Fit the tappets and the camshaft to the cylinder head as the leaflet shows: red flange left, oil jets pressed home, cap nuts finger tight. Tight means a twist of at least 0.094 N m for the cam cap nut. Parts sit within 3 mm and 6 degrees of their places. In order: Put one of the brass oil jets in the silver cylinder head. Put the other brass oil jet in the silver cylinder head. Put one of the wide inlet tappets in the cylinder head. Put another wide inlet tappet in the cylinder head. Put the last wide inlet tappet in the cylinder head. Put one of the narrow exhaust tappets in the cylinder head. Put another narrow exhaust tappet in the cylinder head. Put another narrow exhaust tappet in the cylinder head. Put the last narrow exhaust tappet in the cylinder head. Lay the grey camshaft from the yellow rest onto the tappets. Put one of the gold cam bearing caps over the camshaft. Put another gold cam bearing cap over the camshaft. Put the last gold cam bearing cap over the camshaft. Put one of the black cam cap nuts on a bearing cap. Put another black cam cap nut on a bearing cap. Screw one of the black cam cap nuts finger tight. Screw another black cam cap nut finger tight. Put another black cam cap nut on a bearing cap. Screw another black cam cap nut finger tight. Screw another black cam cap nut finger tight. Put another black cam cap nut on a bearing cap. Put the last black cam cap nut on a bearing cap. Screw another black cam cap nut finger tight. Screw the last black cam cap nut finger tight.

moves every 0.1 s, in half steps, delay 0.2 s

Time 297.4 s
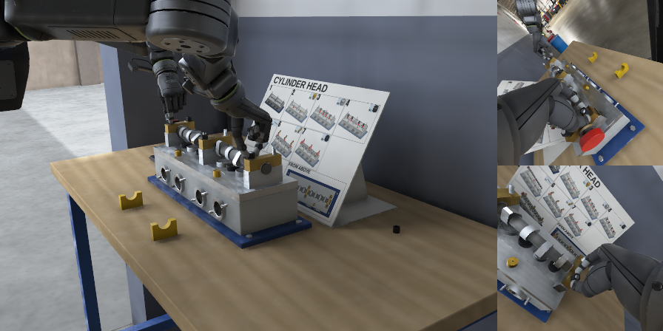C517 R498566487500600499577501564005t512527604i515554605m506537555r492533550l482533545e482498400 L445566573499600501451499587006t513473604i514446606m506463555r492466549l482467545e366498594

R502496498504406500500t501497500m500500505l500500502 L498498498498406498500e474466500
R504496500502410500500t501497500i499501500m500500505l500500503e507504513 L498496496498408496500t500501500m500501504r500500502l500500501
R502496500502410500500i499501500m500500504r500500502 L499496494498410496500t500502501i499499500m500500505l501501502
R498496500502402502500 L499496494500402498500m500500505r500499504l500500504
R498496500502392502500r500500502l500500501 L500496498500392498500m499500504r500500503l500500503
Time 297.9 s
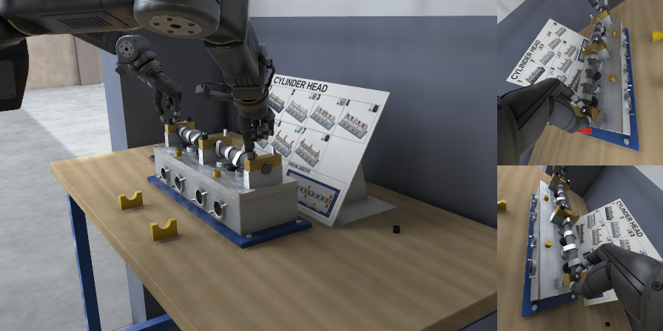C517 R498566487501600498507501600009t513524604i514556605m506537559r492533552l482533547e481493398 L445566573498600500403498525009t513475604i514444606m506463556r492466550l482467545e357491595

R496498502504394502500m500500501r499501502l501499502 L502496500502384496500t500501500m499500502r500499503l500500502
R498498502502408502500e518518564 L502496500502382496500t500498500i500503500m500500502r500500503l500500502e573520496
R498498502502426500500 L500498498502406498500t500494500i500507500
R498498500500442500500r500500501 L498498498502440500500
R496498498500458500500t500503500i500496500 L496498498502472500500t500495500i501508500
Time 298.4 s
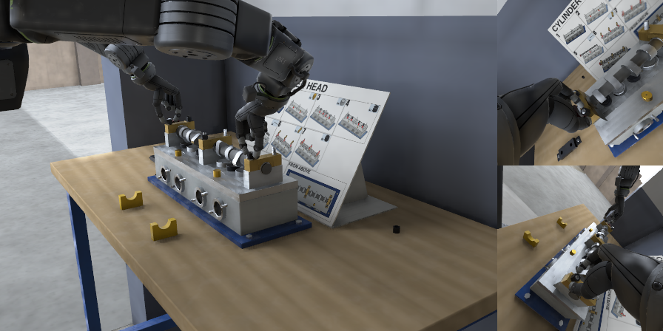C517 R498565487500600500435500576010t513523604i513556605m506537562r492534555l482533550e484501407 L445565573500600499417499445011t513477605i513444606m505464562r492466555l482468549e362496595

R496498500498472498500 Lt500500499i501507500
R498498500498484498500i500496500 L496500500500528500500t500496499i500505499
Rt500503500i500496500 L498500500500574502500t501491497i502510496m500500498r500500498l501500499
R498500498500530500500i500496500e498492482 L496500500500608502500t501485495i502515493m500500497l501500498e433484508
R496500498500574500500t500503501i500501500 L494500497500622500500t501483494i503516492r500500497
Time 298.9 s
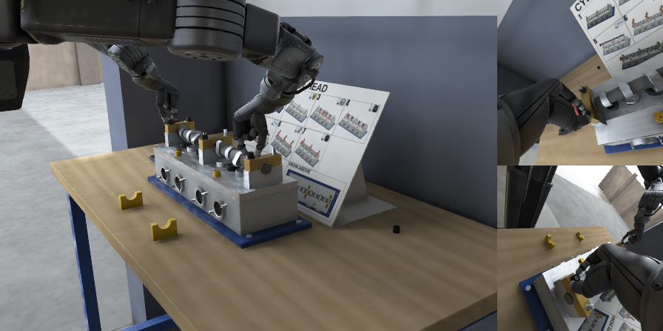C517 R498565487500600500414500551006t513526604i513553605m506537562r492534556l482532550e486502415 L445565573500600500431500428004t513473605i513451607m506464563r492466556l482467550e367497594

R498498498500598500500t500503501 L496500498498616498500m500500497l501500498
R498498496502600500500t501502499i501495499 L496498498498604498500t500487495r500500498l501500498
R498498498502594500500t501507497i501488497m500500498r500500498l500501498e483478444 L498498500500594498500t501488496m500500497r500500498
R498498498502592500500t502512495i503482494m500500497l500500498 L500498502500590498500r500500498l500500498
R498498498502592498500r500500497l501500498 L500498502498590498500
